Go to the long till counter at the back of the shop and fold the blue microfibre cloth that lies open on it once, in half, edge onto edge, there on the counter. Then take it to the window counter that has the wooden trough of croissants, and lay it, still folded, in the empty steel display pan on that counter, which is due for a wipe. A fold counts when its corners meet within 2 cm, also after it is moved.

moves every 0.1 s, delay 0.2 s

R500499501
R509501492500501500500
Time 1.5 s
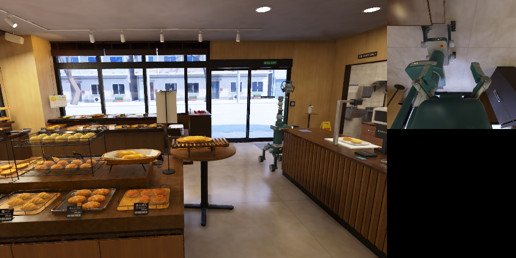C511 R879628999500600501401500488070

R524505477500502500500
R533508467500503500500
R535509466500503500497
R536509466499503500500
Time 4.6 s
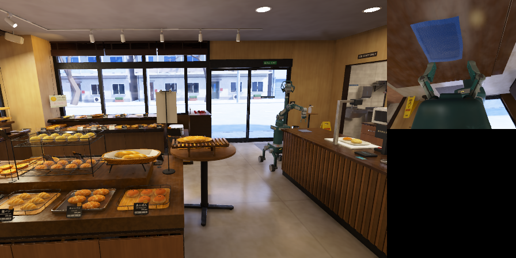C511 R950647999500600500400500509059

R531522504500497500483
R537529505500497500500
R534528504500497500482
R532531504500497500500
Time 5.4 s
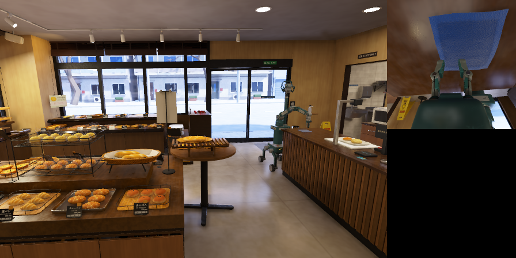C511 R973671999499600500400499501024

R502519501
R499512501500500499500
R498509501
R499504501
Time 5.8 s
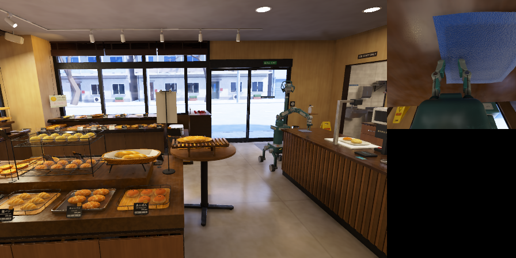C511 R976682999500600500400500500024

hold
hold
R497500501500500500490
R496500501500500500490
R495500501500500500490
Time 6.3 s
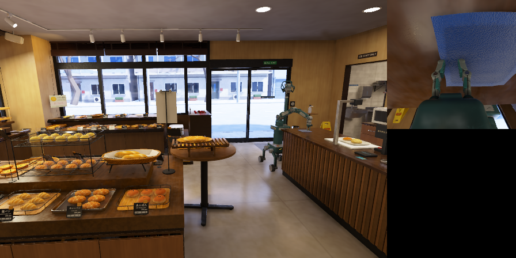C511 R976683999500600499400500500025

R495500501500500500492
R494500501501500500493
R495499501
R496499501500500500500
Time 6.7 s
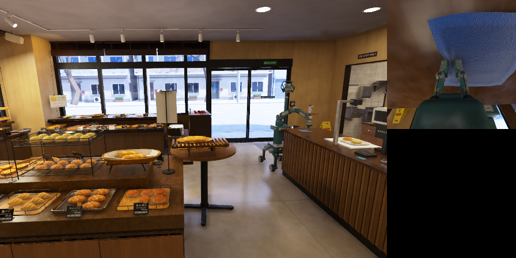C511 R974683999500600499400500500007

R497497501
R496488501500500498500
R494478501500500496500
R490474501500500492500
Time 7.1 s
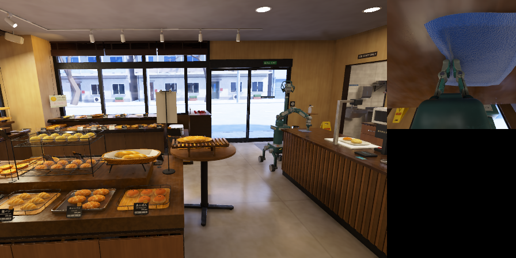C511 R973682999500600500400500500005

R487476502500500488500
R486482501499500486500
R487488501499499484500
R487492501500499483500
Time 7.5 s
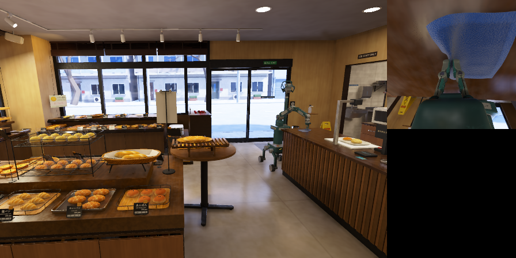C511 R970673999511599500401511500005

R487493501500500483500
R487496501500500483500
R486498501500500483500
R486499501500500483500
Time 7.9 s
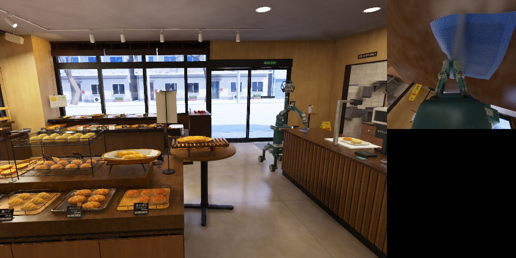C511 R965670999535594500406535500004

R485500501500500483500
R484501501499500483500
R483502501499500483500
R480505501500500483500
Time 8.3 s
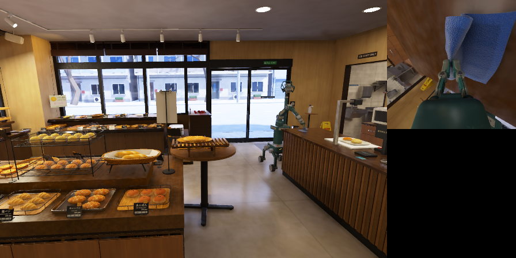C511 R959670999558582500418558500004

R478509501500500484500
R478513501499500486500
R481515501499500490505
R488509501
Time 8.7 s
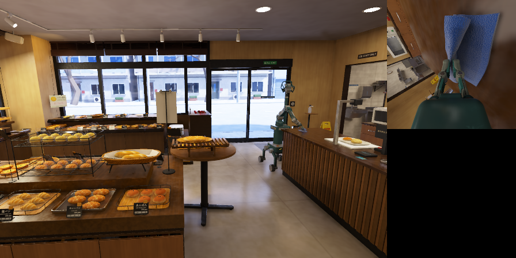C511 R949674999578563500437578500004

R495500501500499499513
R499496501
R497496501500500501500
R489492502500500508500
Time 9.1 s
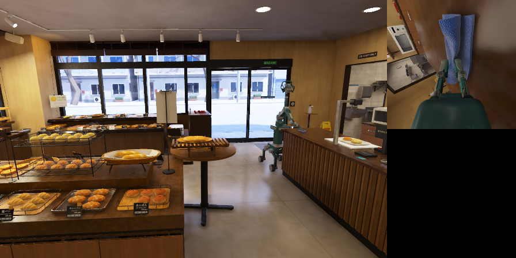C511 R945677999582557500443582499016

R480488502501500515505
R483482501501501518500
R490479502500501518505
R497476502500500518500
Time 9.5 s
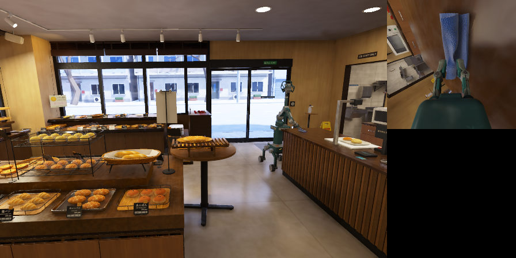C511 R941674999575566500434575500022

R502475503501500518505
R506476503500500519500
R508477503500500518505
R510479503501500518500
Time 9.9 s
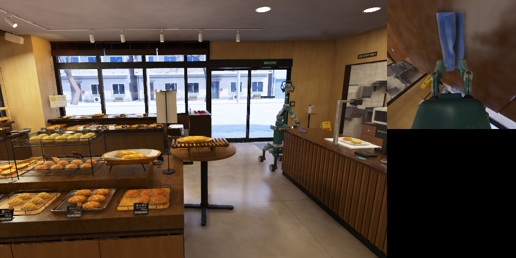C511 R938665999554584500416554500032

R512479504501500518504
R514480504500500518500
R515481504500500518505
R516483504500500518500
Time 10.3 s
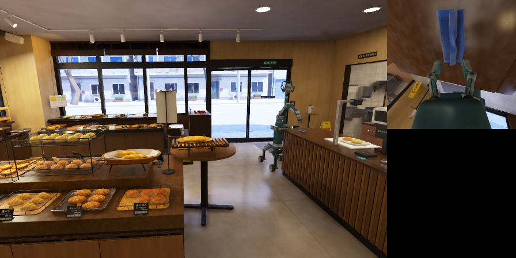C511 R943656999529596500404529500041

R515485504500500517500
R509490503500500510500
hold
hold
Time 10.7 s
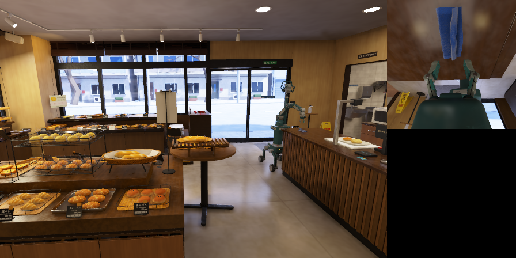C511 R950649999503600500400503500046

R509515498500500497485
R518532495500500495469
R519542494500500494500
R514541495500500493464
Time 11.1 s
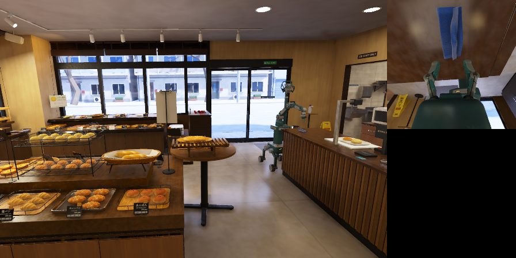C511 R952651999502600499400502500045

R506543497500500493500
R497541498499500494500
R488525499499500494500
R482508501500500494500
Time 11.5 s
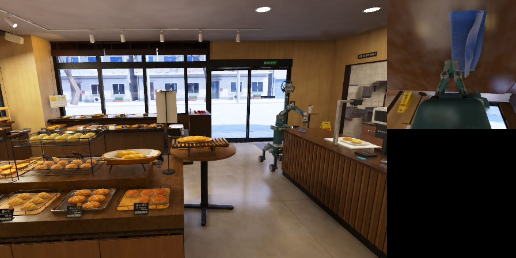C511 R959670999511599500401511500000

R479500501500500494500
R479499501499500494500
R479500501499500495500
R479500501500500495500
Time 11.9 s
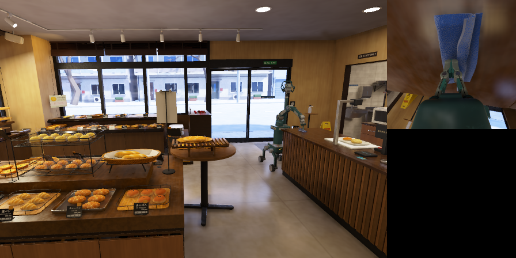C511 R951678999521598500402521500000

R479501501500500494500
R480501502500500494500
R480500501500500495500
R481497501500500496511
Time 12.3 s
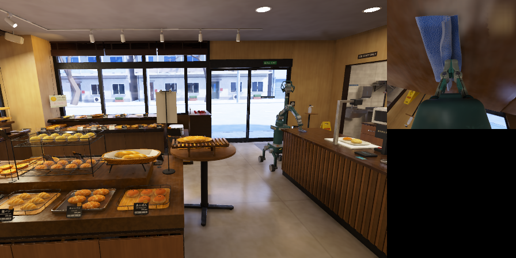C511 R943678999528596500404528500000

R486483502500500502500
R494467503500500508523
R505458504500500511500
R513460504500500512512
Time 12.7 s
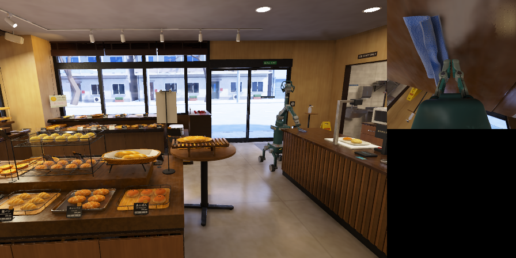C511 R936676999531595500405531500009

R519462505500500512500
R522465505501500511516
R525468505501500511500
R525471505500500511500
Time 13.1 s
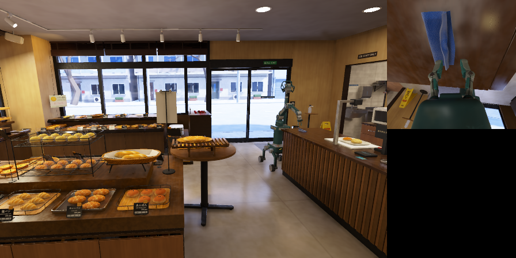C511 R941659999514599499401514500034

R515482504500500507500
R505493502
hold
hold
